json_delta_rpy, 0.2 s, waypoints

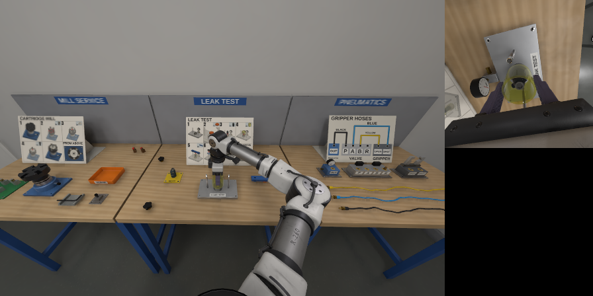R 782 21 79, 1 2 -100, -100 2 -1, 57. Base. Head 0 34. Camera 258 0 620, 82 0 -57, 0 -100 0

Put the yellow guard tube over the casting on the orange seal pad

{"arm": {"position": {"x": -0.2, "y": -0.4, "z": -10.9}, "rotation": {"roll": -0.4, "pitch": -0.2, "yaw": 0.4}, "grip": 0.43}, "base": {"forward": -0.2, "left": 0.2, "turn_left": 0.0}}
